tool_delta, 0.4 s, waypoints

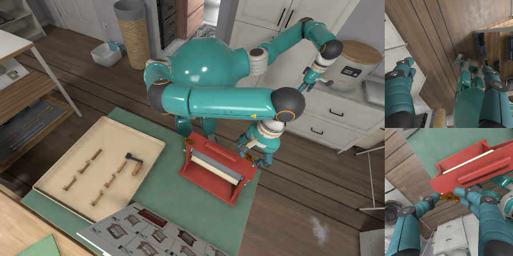R 203 501 259, 0 100 0, -61 -1 79, 31, tips 0 -25 146, 12 17 145, -12 28 147. L 553 600 655, 0 100 0, -76 0 -65, 126, tips 0 75 145, 12 -74 147, -12 -74 147. Base. Camera 782, 4 81 58, 100 -5 0

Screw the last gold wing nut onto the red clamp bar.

R481480505501500489485t500508498i500500500m500488497 L500500500 B500500500
